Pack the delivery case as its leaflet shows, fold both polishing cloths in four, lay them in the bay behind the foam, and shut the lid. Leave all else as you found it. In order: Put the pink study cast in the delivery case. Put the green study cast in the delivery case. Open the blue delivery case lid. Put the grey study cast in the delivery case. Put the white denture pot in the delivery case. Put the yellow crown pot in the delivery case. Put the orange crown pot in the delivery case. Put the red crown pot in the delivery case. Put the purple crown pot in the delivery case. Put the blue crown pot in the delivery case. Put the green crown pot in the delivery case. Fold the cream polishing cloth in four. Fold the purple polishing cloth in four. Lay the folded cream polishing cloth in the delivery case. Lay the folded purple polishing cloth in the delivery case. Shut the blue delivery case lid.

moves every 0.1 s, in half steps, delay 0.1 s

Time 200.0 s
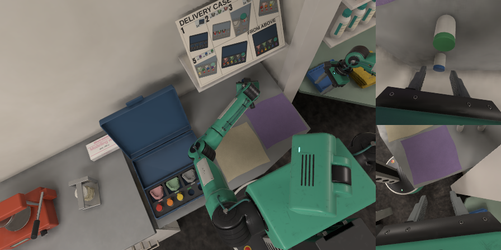C567 R614796411459591488472500596052e706733357 L532828443498574567400500497053e476791333

L496524512489500499495
L498516507493500498500
L499508503496500499500
Le505490509
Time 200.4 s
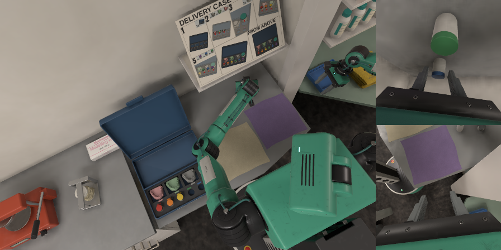C567 R614796411459591488472500596052e706733357 L532833446498579561400500497044e480790336

L499498498
hold
hold
L499498498500500500496
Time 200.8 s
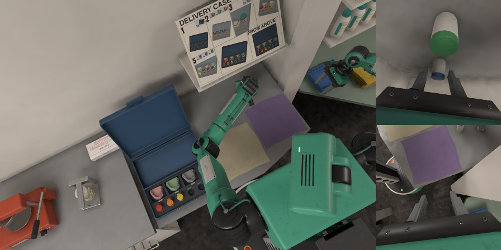C567 R614796411459591488472500596052e706733357 L532834447498580560400500497044e480789336

hold
L499496496500500500496
hold
L499498498500500500496
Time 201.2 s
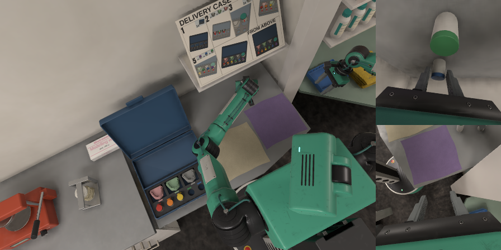C567 R614796411459591488472500596052e706733357 L532834447498580560400499497036e480789337

hold
L501496497502500499496
L499496496
L499498496500500500496
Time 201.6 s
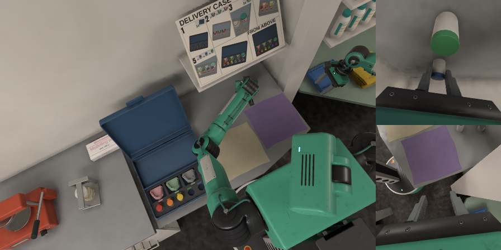C567 R614796411459591488472500596052e706733357 L532834447498580560400500497030e480789337

hold
L499498498500500500496
L499498498500500500505
hold
hold
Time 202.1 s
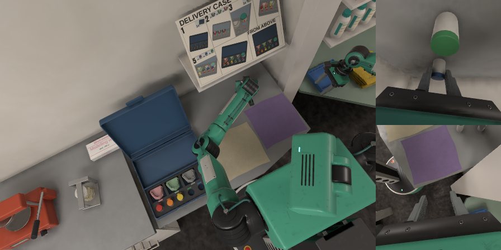C567 R614796411459591488472500596052e706733357 L532834447498580560400500497029e480789337

L499476492508500499500
L499456484517500500500
L498444469519500500500
L499438454517500500500
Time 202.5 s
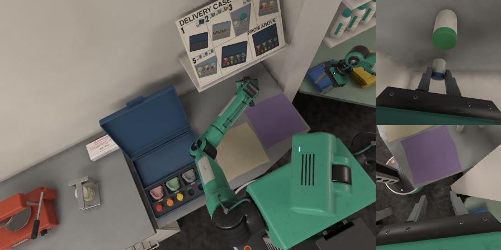C567 R614796411459591488472500596052e706733357 L532828445498575566400500497029e477790335

L501442441513500500500
L500454428508502499500e457508473
L495468425501510502500
L487478426491516503500
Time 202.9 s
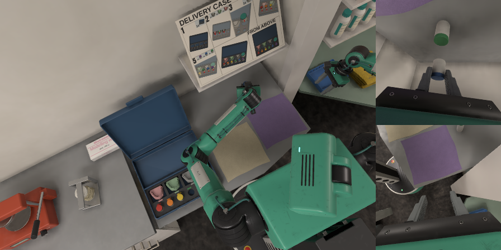C567 R614796411459591488472500596052e706733357 L532816429500569572400499501029e464793327

L479482427486520503500
L470484426487520505500
L461486425485520505500
L453486425484520503500e433476464
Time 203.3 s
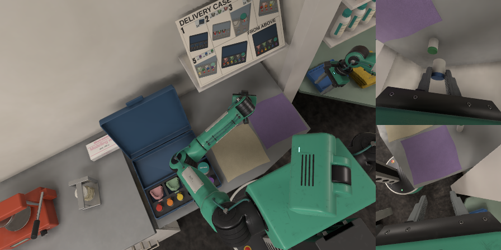C567 R614796411459591488472500596052e706733357 L527813415507575566401497514029e454791321

L447488425486522503500e428472457
L442490425487522505500
L442492423485520505500
L439492422484520503500
